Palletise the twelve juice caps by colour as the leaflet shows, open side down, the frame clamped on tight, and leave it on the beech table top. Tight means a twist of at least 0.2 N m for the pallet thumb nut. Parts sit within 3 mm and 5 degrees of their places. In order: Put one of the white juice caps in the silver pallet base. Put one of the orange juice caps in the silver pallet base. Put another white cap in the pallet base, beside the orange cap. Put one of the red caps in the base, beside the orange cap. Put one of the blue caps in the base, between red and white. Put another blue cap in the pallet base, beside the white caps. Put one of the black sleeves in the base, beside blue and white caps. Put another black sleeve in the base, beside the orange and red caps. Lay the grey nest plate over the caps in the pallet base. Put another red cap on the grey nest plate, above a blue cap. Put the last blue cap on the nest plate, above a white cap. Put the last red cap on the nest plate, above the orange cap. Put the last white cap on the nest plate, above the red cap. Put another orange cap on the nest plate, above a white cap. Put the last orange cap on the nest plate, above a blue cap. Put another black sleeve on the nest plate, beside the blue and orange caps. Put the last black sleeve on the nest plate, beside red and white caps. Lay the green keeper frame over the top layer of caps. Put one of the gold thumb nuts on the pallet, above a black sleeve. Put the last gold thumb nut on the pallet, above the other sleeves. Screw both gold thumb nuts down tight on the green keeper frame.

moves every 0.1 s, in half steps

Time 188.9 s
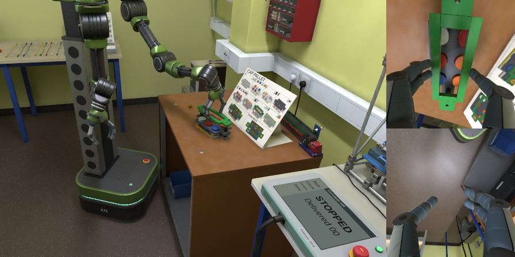C531 R405688540515599497573491567050t500466646i512533646m488533646e381669627 L533682602497600499581503558069t500543645i512457646m488457646e464633657

L498510501
hold
hold
hold
hold
L498502504498502501500
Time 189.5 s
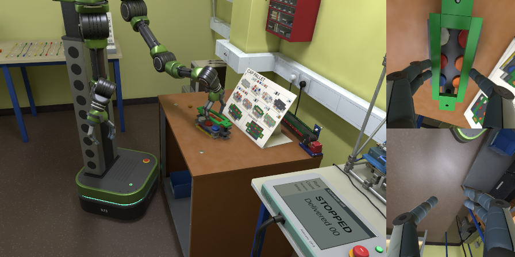C531 R405688540515599497573491567050t500466646i512533646m488533646e381669627 L533684602497600499581503558069t500543645i512457646m488457646e464633657

L497506507
L497508507
L497508507500502500500
L497506507
L496504505
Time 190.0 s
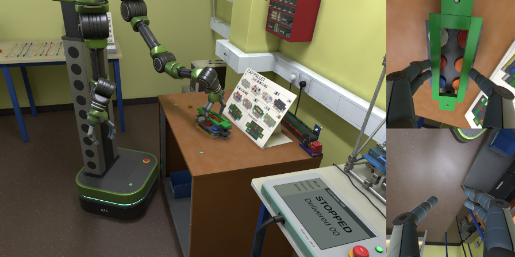C531 R405688540515599497573491567050t500466646i512533646m488533646e381669627 L533685602496600498582504557069t500543645i512457646m488457646e464634658

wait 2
L497502502
L497504502
L497508502
L497512502
L498514504
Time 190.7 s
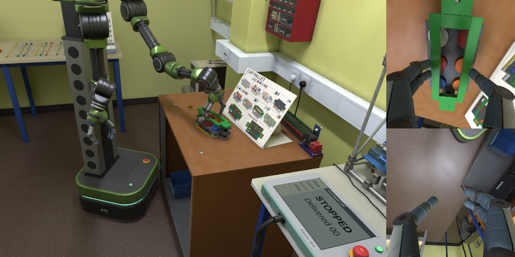C531 R405688540515599497573491567050t500466646i512533646m488533646e381669627 L533686602497600498582504557068t500543645i512457646m488458646e464634658

L498516504
hold
hold
hold
L497504502
L498494501500498500500
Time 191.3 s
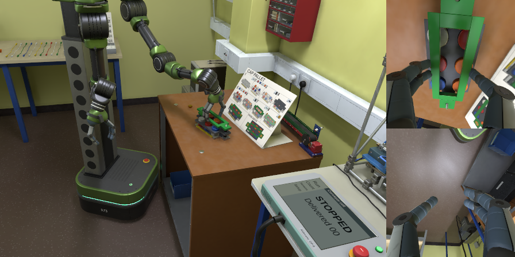C531 R405688540515599497573491567050t500466646i512533646m488533646e381669627 L533687602496600498582504557068t500543644i512457646m488457646e464634658

hold
L498490501
L498496501
hold
L498500501
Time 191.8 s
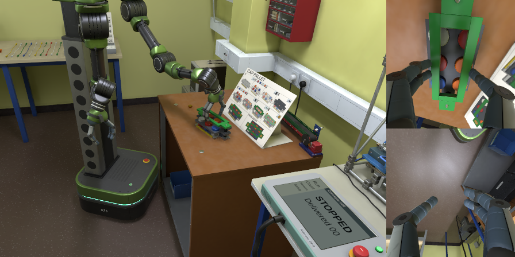C531 R405688540515599497573491567050t500466646i512533646m488533646e381669627 L533686602497600498581504558069t500543644i512457646m488457646e464634658

hold
L498500504
L498500504
L498504504
L500506503
L500508503
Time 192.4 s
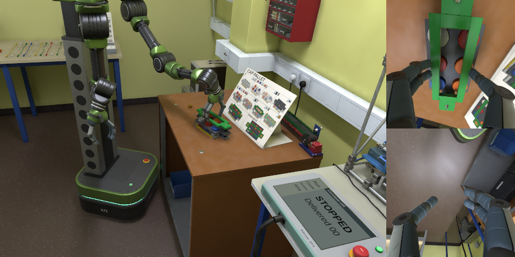C531 R405688540515599497573491567050t500466646i512533646m488533646e381669627 L533687602497600498581504558069t500543644i512457646m488457646e464634658

L500508503
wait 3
L497498502t500487499i500512499m500511499
Lt500496500i500504500m500504500
L497494502t500501500i500499500m500499500
L498492501t500502500i500498500m500498500
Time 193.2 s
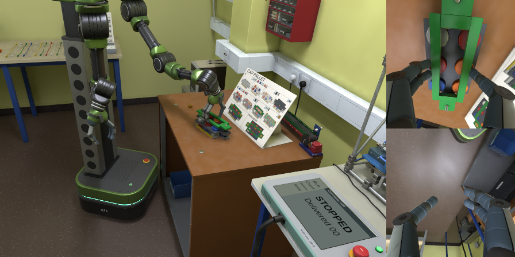C531 R405688540515599497573491567050t500466646i512533646m488533646e381669627 L533688602497600498581504558071t500544645i512456646m488457646e464635658

L497482502t500503500i500497500m500496500
L497472502t500503500i500496500m500496500
L497458502t500507500i500493500m500494500
L497450502i500495500
L498458501
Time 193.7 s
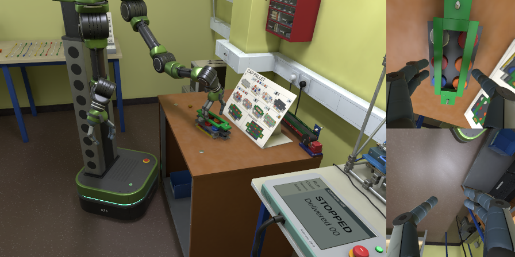C531 R405688540515599497573491567050t500466646i512533646m488533646e381669627 L533683602497600498581504558084t500551645i512450646m488450646e464634658

Lt500501500
Lt500500501
hold
hold
hold
L489488530t500496500i500505501m500505501
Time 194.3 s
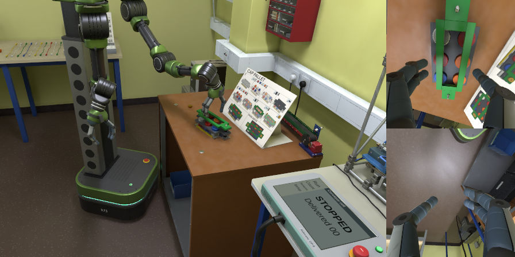C531 R405688540515599497573491567050t500466646i512533646m488533646e381669627 L533680602497600498581504558086t500552646i512449646m488449646e464634658

L480480558t500488500i500513501m500513501
L474476595
L468478618500498500500t500488500i500511500m500512500
L463488634t500488500i500512500m500512500
L455500640500496500500t500495500i500503500m500502500
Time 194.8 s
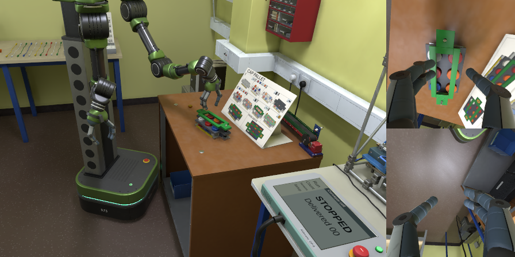C531 R405688540515599497573491567050t500466646i512533646m488533646e381669627 L528676618497600498581504558055t500537646i512464647m488465647e459646668

L449514642501496502500t500495499i500505499m500504499
L442526639501494502500t500497500i500504500m500504500
L437534633501494502500t500496499i500504499m500504499
L431540625500494500500t500490498i500508499m500508499
L431546617502492499500t500498500i500502500m500501500
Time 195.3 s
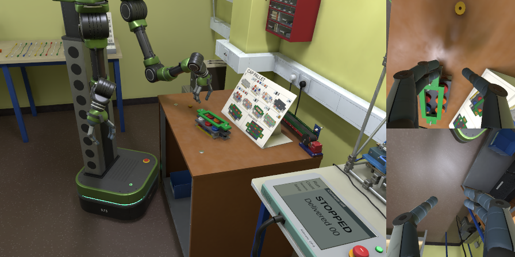C531 R405688540515599497573491567050t500466646i512533646m488533646e381669627 L518681644497600497579504561041t500529645i512471646m488471646e447661686

L431550610502492499500t500494499i500506499m500505499
L434550601503492500500t500503501i500499500m500499500
L439548587501492502500
L449544570m500498501
L459540553500494500500
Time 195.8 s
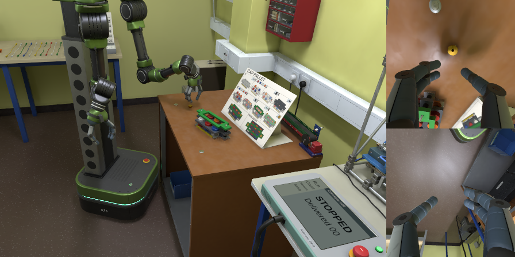C531 R405688540515599497573491567050t500466646i512533646m488533646e381669627 L506690662497600498576504565039t500529645i512473646m488472646e432669701

L473528534
hold
hold
hold
hold
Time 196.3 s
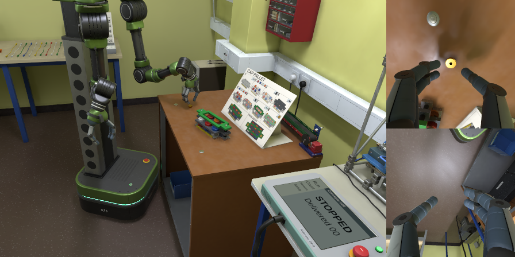C531 R405688540515599497573491567050t500466646i512533646m488533646e381669627 L502694667498600498575503566040t500529645i512473646m488472647e427670705

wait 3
L498500501
hold
hold
L498518501
L497538502
L497550502
L498548501
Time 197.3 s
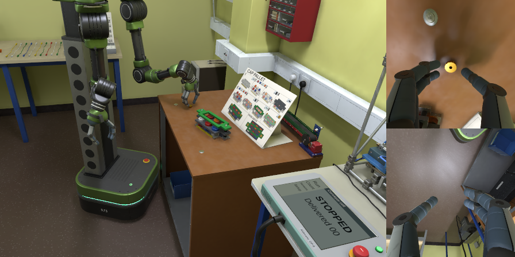C531 R405688540515599497573491567050t500466646i512533646m488533646e381669627 L502699667497600498575503566040t500529645i512473646m488472647e426670706

L498534501
hold
L498508501
hold
hold
Lt500497501i500503501m500504500
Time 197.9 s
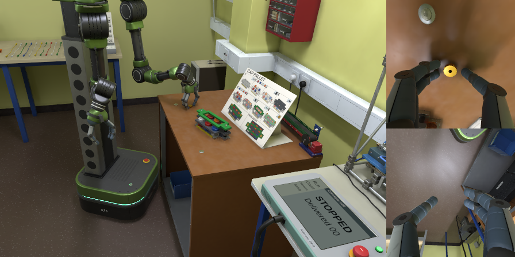C531 R405688540515599497573491567050t500466646i512533646m488533646e381669627 L502703667498600498575503566040t500529645i512473646m488472647e425670707

Lt500489501i500511501m500512500
Li500511500m500512500
Lt500487500i500511500m500511500
Lt500495498i500504499m500504499
Lt500491496i500508497m500507497
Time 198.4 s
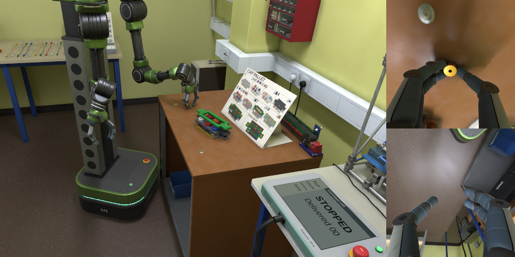C531 R405688540515599497573491567050t500466646i512533646m488533646e381669627 L503702667498600498575503566018t500519646i512483647m488484647e425670707

Lt500486494i500512495m500510496
Lt500485495
Lt500486495
L497500502t500487495
L497492502i500512496
L498466504
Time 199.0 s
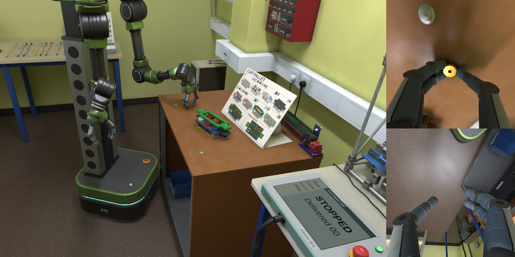C531 R405688540515599497573491567050t500466646i512533646m488533646e381669627 L502702667498600498575503566015t500517644i512484646m488485646e425670707

L500436500
L511410475500504500500
L523400442500508500500
L533406408500512500500
L537418386500514500500
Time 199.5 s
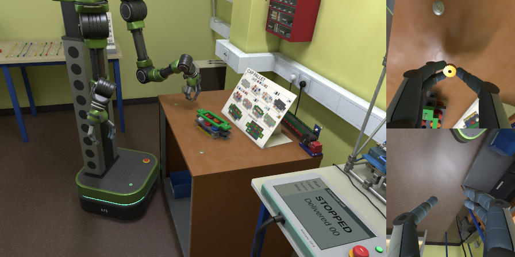C531 R405688540515599496573491567050t500466646i512533646m488533646e381669627 L506686658498600498577503563015t500517644i512484646m488485646e433668700

L539432375500514500500
L539442369500514500500
L541452368500514500500
L541462371500514500500
L537480386499512498500
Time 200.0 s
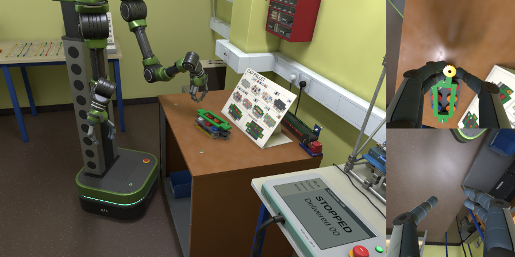C531 R405688540515599497573491567050t500466646i512533646m488533646e381669627 L514677633497600499583503556015t500517644i512484646m488485646e447659682

L531498405499510498500
L520518439497508500500
L511530467
L505528489
hold
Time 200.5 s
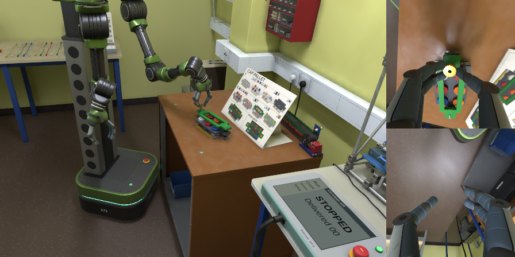C531 R405688540515599497573491567050t500466646i512533646m488533646e381669627 L518680623497600499585503552015t500517644i512484646m488485646e451655675

hold
hold
hold
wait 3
L502500503501500502500
L505502504t500488496i500513495
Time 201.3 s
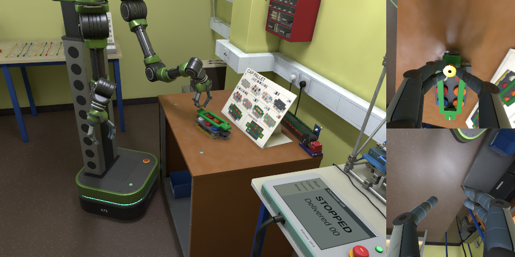C531 R405688540515599497573491567050t500466646i512533646m488533646e381669627 L518681623497600498585504552015t500517644i512484646m488485646e451655675

L505504504500500503500
L502508503
L502512503
L500516503
hold
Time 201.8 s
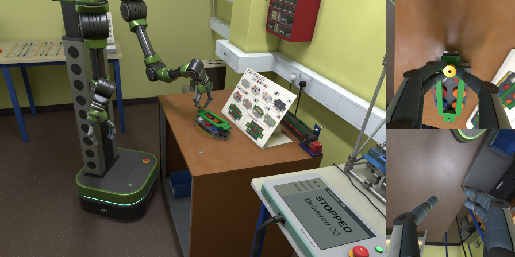C531 R405688540515599497573491567050t500466646i512533646m488533646e381669627 L518683623496600498585505552015t500517645i512484646m488485646e451655675

hold
hold
L500500503
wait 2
Lt500494498i500507497m500505498
L501496502t500499500i500501500m500501500
L501494502t500502500i500499500m500499500
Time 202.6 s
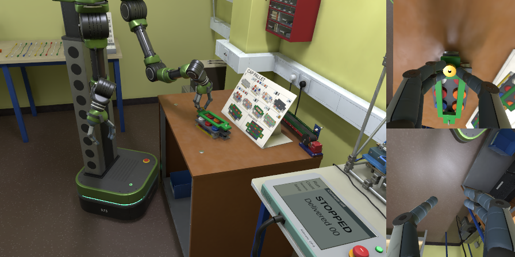C531 R405688540515599497573491567050t500466646i512533646m488533646e381669627 L519684623496600498585505552017t500518645i512483646m488485646e451655675

L501490502t500503500i500498500m500497500
L501482502t500504500i500497500m500496500
L500472503t500508500i500492500m500491500
L504458512t500508500i500490499m500490500
L513450525i500493499
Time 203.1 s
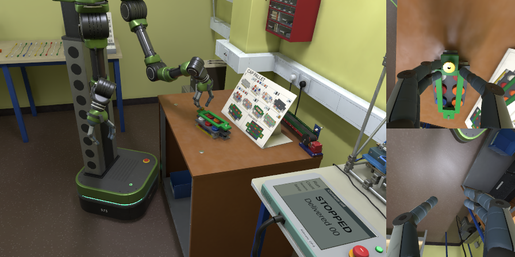C531 R405688540515599497573491567050t500466646i512533646m488533646e381669627 L519680624496600498585505552035t500527645i512474646m488475646e452654675

L533462557500498500500t500503500i500497500
L555484588500496500500
L571506614
L579518625500494500500
L583524630500494500500
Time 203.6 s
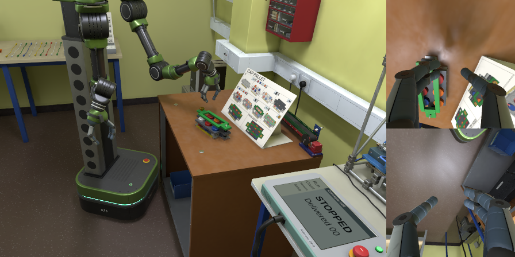C531 R405688540515599497573491567050t500466646i512533646m488533646e381669627 L531678641495600498584505554039t500528645i512472647m488472646e456655681

L585526631502492499500
L587526630502492499500
L589526628502492499500
L590526627500492497500
L590526627500490497500
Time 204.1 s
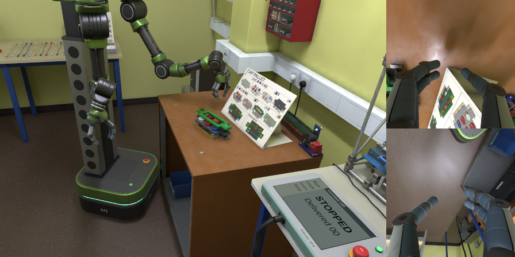C531 R405688540515599497573491567050t500466646i512533646m488533646e381669627 L548683665496600498581505559039t500528645i512472647m488472646e462655691

L594524625500490497500
L596522621499488498500
L596520618499488498500
L599518619500486497500
L601518617500486497500
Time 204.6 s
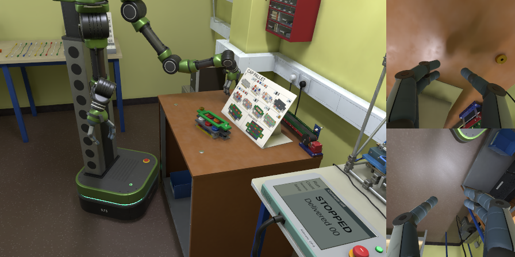C531 R405688540515599497573491567050t500466646i512533646m488533646e381669627 L567688688496600498576505565039t500528645i512472647m488472646e473650699

L603518614500486497500
L595518607500486497500
L585520596500486497500
L567522577500488497500
L552522559500492497500
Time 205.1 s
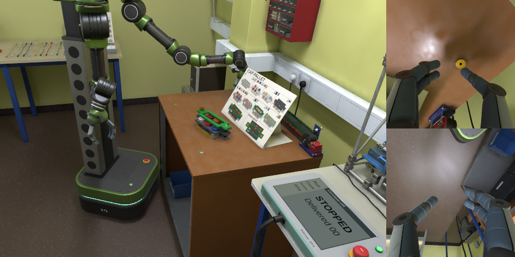C531 R405688540515599496573491567050t500466646i512533646m488533646e381669627 L584692707497600497570504571039t500528645i512472647m488472646e487638706

L532516534500494497500
hold
L505502507
hold
hold
hold
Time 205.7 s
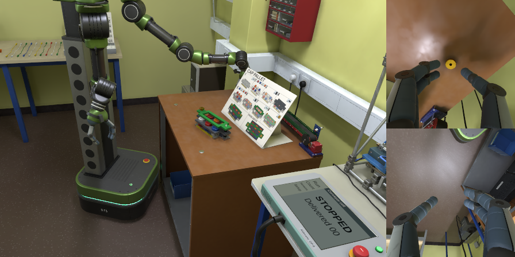C531 R405688540515599496573491567050t500466646i512533646m488533646e381669627 L587694711498600497569504573039t500528645i512472647m488472646e491633707

L500516500
L500534500
L500548500
L500548500
L498536501
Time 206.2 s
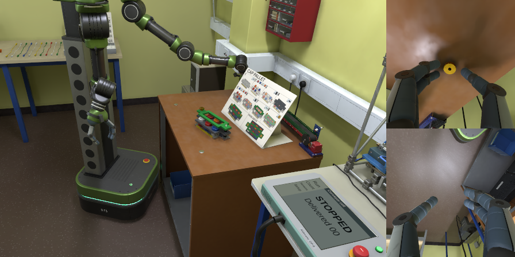C531 R405688540515599496573491567050t500466646i512533646m488533646e381669627 L588701711498600497569504573039t500528645i512472647m488472646e492631707

L497520500
hold
Lt500501501
hold
Lt500501501
Lt500497500i500504500m500504500
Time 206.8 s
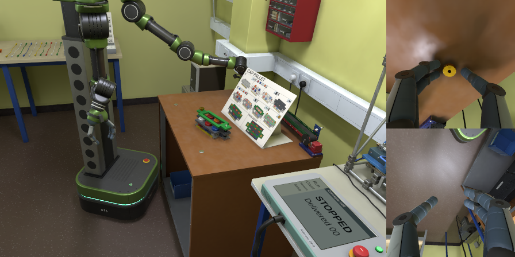C531 R405688540515599496573491567050t500466646i512533646m488533646e381669627 L588702711498600498569503573039t500528645i512472647m488472646e492631707

Lt500488500i500512500m500512500
Li500512500
Lt500491500i500507500m500508500
Lt500496499i500504499m500503499
Lt500492497i500507498m500506498
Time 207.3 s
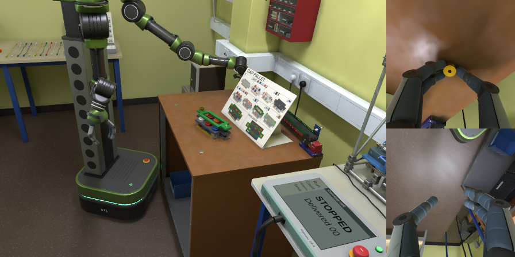C531 R405688540515599496573491567050t500466646i512533646m488533646e381669627 L588702711498600498569503573019t500518645i512482647m488483646e492631707

Lt500486494i500511496m500510496
Li500511496
Lt500487495i500512496m500510497
L497496500m500509497
L497490500
L498470501
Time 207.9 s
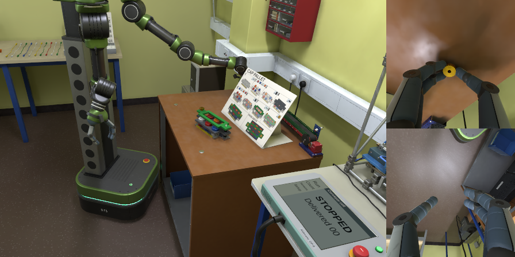C531 R405688540515599496573491567050t500466646i512533646m488533646e381669627 L588702710498600497569503573015t500516644i512483646m488485646e492631707

L497446500500502500500
L486430488500504500500
L474426470500506500500
L455440446500508500500
L442460428500510500500
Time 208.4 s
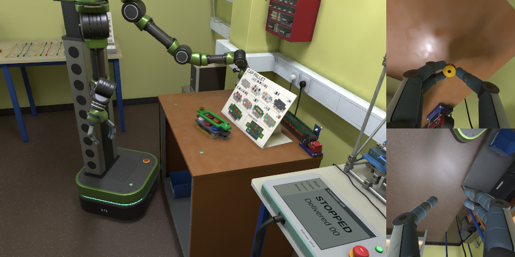C531 R405688540515599496573491567050t500466646i512533646m488533646e381669627 L584691706498600498571503571015t500516644i512483647m488485646e488636706

L440488425500510500500
L445508433500508500500
L462512453500506500500
hold
hold
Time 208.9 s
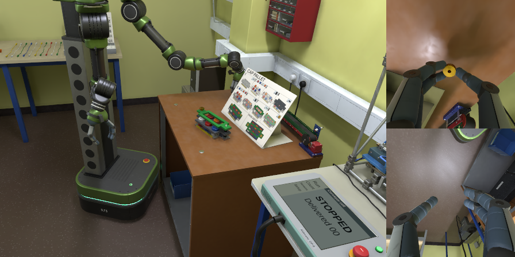C531 R405688540515599497573491567050t500466646i512533646m488533646e381669627 L576691695498600498574503567015t500516644i512483647m488485646e480644702

L496500498
hold
hold
hold
B501496504
B502488511
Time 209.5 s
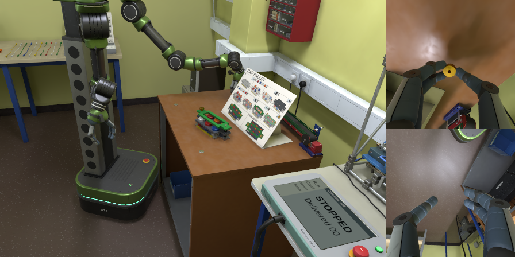C531 R406688540515599496573491568050t500466646i512533646m488533646e382669626 L576692696498600498574503568015t500516644i512483647m488485646e479644701

B504478519
Li500513495 B506470526
B508462534
B509454541
B511448547
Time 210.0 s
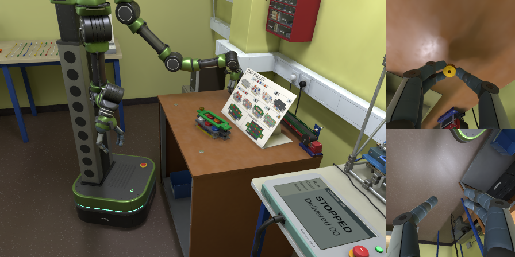C531 R420688524516599498564491576050t500466646i512533646m488533646e385669609 L570692699498600497565503576015t500516644i512484646m488485646e475644694

B512443552
B514438556
B515434559
B516431562
B516430563
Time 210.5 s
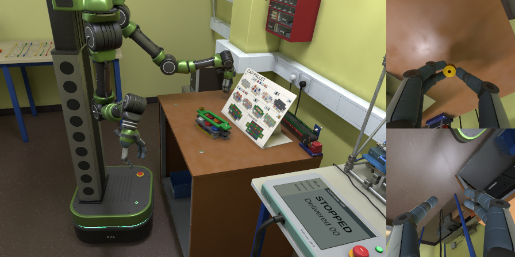C531 R451688500516599502547491588050t500466646i512533646m488533646e398669577 L560692703499600497547503588015t500516644i512484646m488485646e468644679

B516430564
B516431563
B516432561
B515435558
B514440555
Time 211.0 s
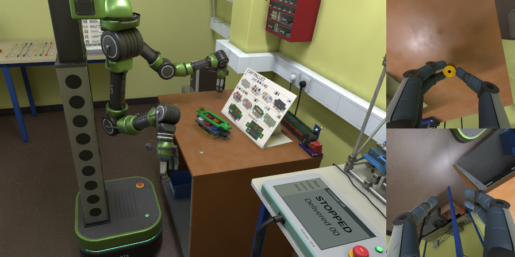C531 R487688483515599505526491596050t500466646i512533646m488533646e419669546 L549691705500600497527503596015t500516644i512484646m488485646e464644661

B512445550
B510451544
B508458538
B507466531
B505474524
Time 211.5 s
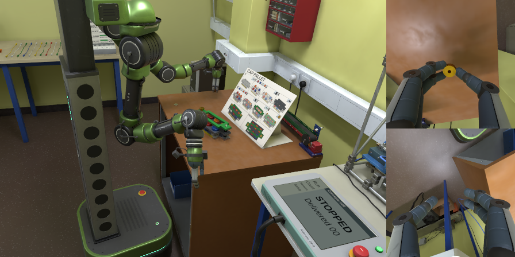C531 R512688476514599508512491599050t500466646i512533646m488533646e437669528 L542691705500600497513503599015t500516644i512484646m488485646e464645649

B503482516
B502491508
hold
hold
hold
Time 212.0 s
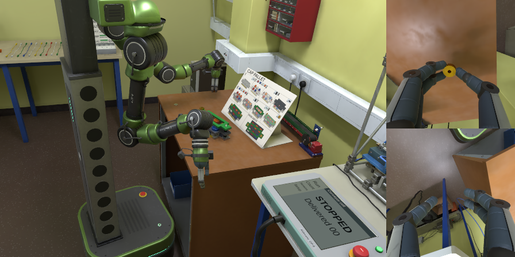C531 R516688476514599508510491599050t500466646i512533646m488533646e441669525 L540692706500600497511503599015t500516644i512484646m488485646e464645646

hold
hold
L500484473500504500500
L500470448500510500500
L502462413500514500500
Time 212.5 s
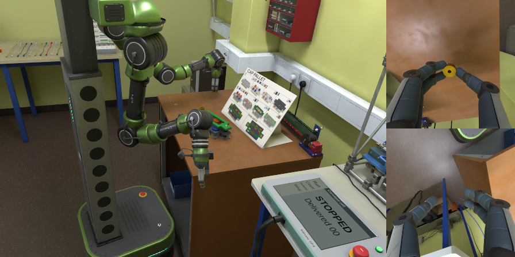C531 R516688476514599508510491599050t500466646i512533646m488533646e441669525 L541689701500600497513503599015t500516644i512484646m488485646e464646645

L502460388500518500500t500489496
L506462371500520500500
L506464361500522500500
L507468358498522501500
L507470355498522501500
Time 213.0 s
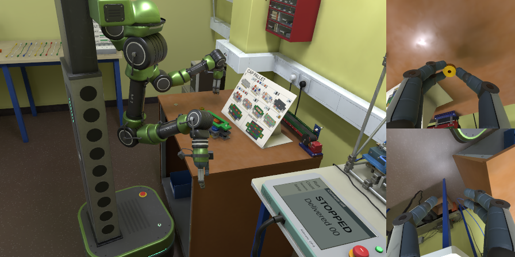C531 R516688476514599508510491599050t500466646i512533646m488533646e441669525 L542682676500600498527502596015t500517644i512484646m488485646e461652634

L507472355498520501500
L508474352498520501500
L506476353498522501500
L505480352498522501500
L505482352500522500500
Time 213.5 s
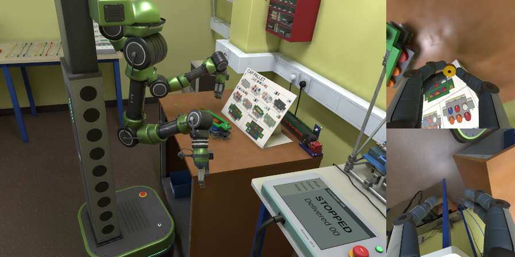C531 R516688476514599508510491599050t500466646i512533646m488533646e441669525 L544678648499600497540503592015t500517644i512484646m488485646e459655622

L505482352500522500500
L505484352499522498500
L505486354498522501500
L505488354498522501500
L505488354498520501500
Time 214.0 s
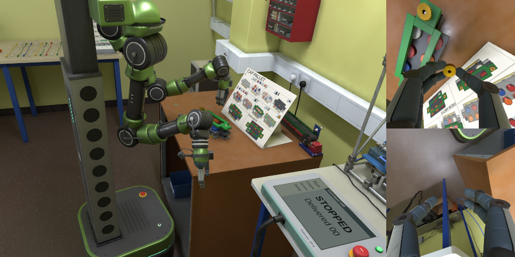C531 R516688476514599508510491599050t500466646i512533646m488533646e441669525 L546675620498600498553503585015t500517644i512484646m488485646e459656611

L506490353497520500500
L506490353497522500500
L506494356499522498500
L504500364500520500500
L503510380500518500500
